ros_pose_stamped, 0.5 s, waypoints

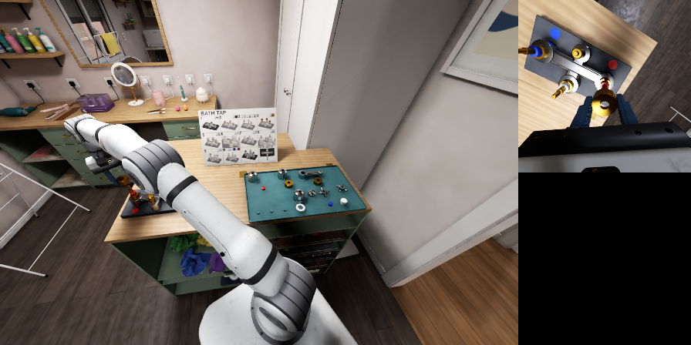R 696 316 165, -1 0 -100, -18 98 0, 39. Base. Head -31 43. Camera -5 107 657, 63 -38 -68, -51 -86 0
pose: {position: {x: 0.6965, y: 0.3162, z: 0.1649}, orientation: {x: 0.093, y: -0.996, z: 0.002, w: 0.004}}
gripper: {position: 0.0393}
base: {forward: 0.0000, left: 0.0000, turn_left: 0.000}
head: {pan: -0.539, tilt: 0.745}

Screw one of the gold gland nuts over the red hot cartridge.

pose: {position: {x: 0.6946, y: 0.3155, z: 0.1298}, orientation: {x: 0.092, y: -0.996, z: 0.002, w: 0.004}}
gripper: {position: 0.0306}
base: {forward: -0.0001, left: 0.0000, turn_left: 0.000}
head: {pan: -0.537, tilt: 0.745}
